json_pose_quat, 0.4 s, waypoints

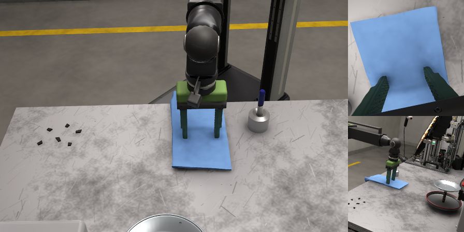R 654 482 19, -1 -1 -100, 70 -71 0, 66. Camera 1201 975 756, -50 -54 -68, -71 71 -4
{"arm": {"position": [0.654, 0.482, 0.019], "rotation": [0.001, 0.924, 0.381, -0.004], "gripper": 0.066}}

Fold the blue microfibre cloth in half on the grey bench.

{"arm": {"position": [0.694, 0.527, 0.018], "rotation": [0.001, 0.924, 0.383, -0.001]}}
